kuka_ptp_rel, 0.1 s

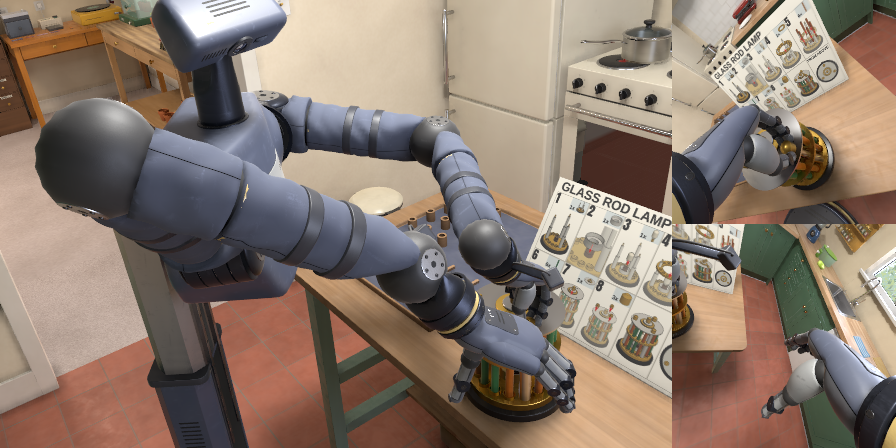R joints 6 135 -21 133 85 -22 51, 414 -372 340, 0 0 -100, 100 0 0, 96, tips 15 -12 123, 21 106 124, 4 106 125, -13 107 122, -28 104 102. L joints 82 -7 -96 79 -126 107 -53, 514 -84 205, 0 0 -100, -73 -68 0, 14, tips 15 -30 124, 24 -58 125, 7 -59 125, -10 -41 59, -21 -40 53. Torso joints 784. Base. Camera 287 -917 892, -8 87 -49, 99 3 -11

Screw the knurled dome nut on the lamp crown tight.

R: PTP_REL {A1 0.07, A2 0.11, A3 0.06, A4 -0.05, A5 0.46, A6 -0.02, A7 -0.35}
L: PTP_REL {A1 0.09, A2 1.21, A3 -0.03, A4 2.11, A5 -1.36, A6 -1.46, A7 -3.11}
L: GRIP(0.3)
SET_torso({t1 -0.9})
